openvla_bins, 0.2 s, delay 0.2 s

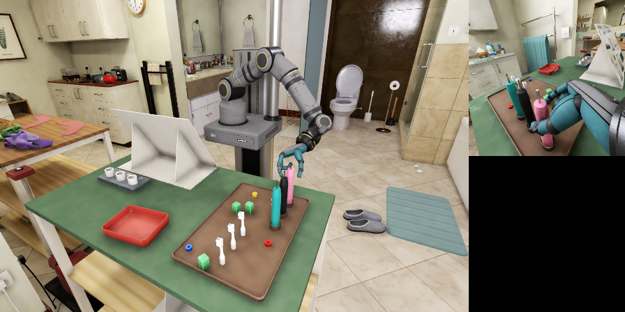R 175 56 761, -8 91 -42, -99 -2 14, 27, tips 13 12 105, 13 66 106, 5 37 63. Base. Camera 507, -4 -90 -43

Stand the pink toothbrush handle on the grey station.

129 128 128 128 128 128 59 128 134 128 128 123 128 128 128 128 128 128 128
